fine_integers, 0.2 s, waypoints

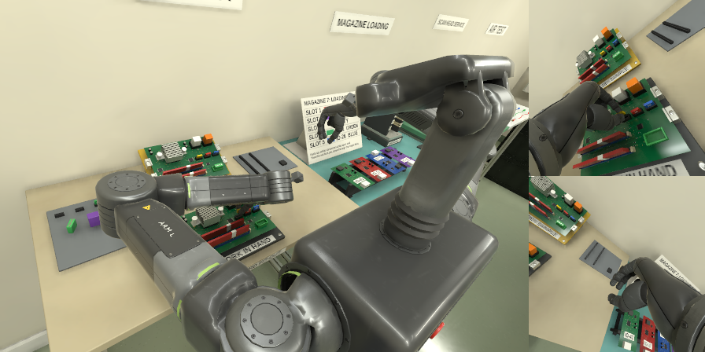R 412 -330 251, 0 0 -100, 100 0 0, 15, tips 15 32 125, 24 61 126, 6 62 125, -10 41 66, -22 39 59. L 411 -27 71, 12 0 -99, -99 -8 -12, 0, tips 15 -41 125, 17 -56 126, 7 -45 63, -10 -43 56, -22 -42 51. Camera -52 347 638, 58 -56 -59, -59 -79 16
41215,-33018,25069,-22178,-22233,66,1455,1517,3187,12471,2361,6123,12568,629,6161,12513,-1010,4062,6552,-2161,3939,5939,41138,-2668,7115,-22437,20757,-1352,0,1545,-4059,12476,1652,-5593,12570,674,-4463,6323,-975,-4305,5604,-2176,-4159,5064

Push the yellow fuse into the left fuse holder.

41217,-33057,25060,-22255,-22156,66,1453,1519,3132,12474,2425,6102,12568,634,6178,12514,-1013,4057,6508,-2111,3903,5948,41068,-2544,6361,-22436,20758,-1346,0,1782,-5161,12098,1803,-4538,12197,674,-4461,6307,-995,-4246,5574,-2140,-4160,5059
